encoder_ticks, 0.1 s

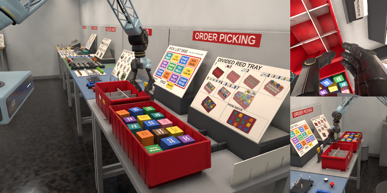R joints -24 44 11 94 -20 39 60, 698 379 178, 12 -2 -99, 97 -21 12, 17, tips 0 -21 176, 30 19 178, 0 19 178, -30 19 178. Torso joints 629. Base. Camera 380 -726 508, 27 91 -31, 96 -28 2
1769,2547,2177,3118,1822,2495,2726,17,0,-21,176,30,19,178,0,19,178,-30,19,178,629,0,0,2048

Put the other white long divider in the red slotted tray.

1818,2542,2163,3123,1846,2490,2722,16,0,-21,176,30,19,178,0,18,178,-30,19,178,629,0,0,2048
